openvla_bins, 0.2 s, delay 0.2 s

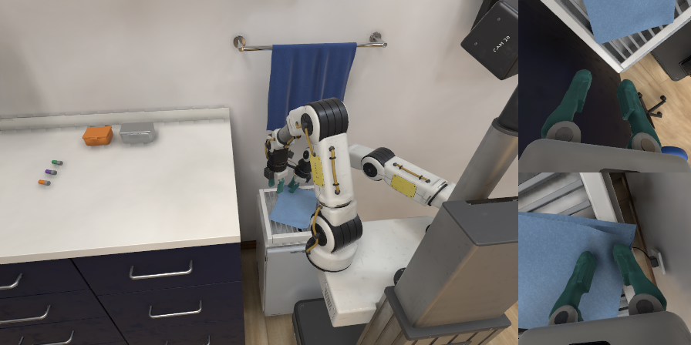R 146 68 1340, -38 71 59, 0 -64 76, 20. L 61 50 1102, -1 77 64, 60 52 -61, 30. Camera 1523, 1 -77 -64

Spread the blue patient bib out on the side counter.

128 128 128 128 128 128 36 128 128 128 128 128 128 105
